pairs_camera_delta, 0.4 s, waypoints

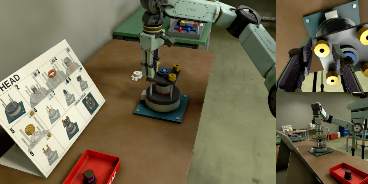R 50 -83 963, 1 84 55, 58 -45 68, 36. Base. Camera 643, -1 -84 -55

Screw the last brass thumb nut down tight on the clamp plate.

position x=+0 y=+0 z=+0 rotation rx=-0.3 ry=-32.5 rz=-21.3 grip=-18 | base forward=+1 left=+0 turn_left=+0.0
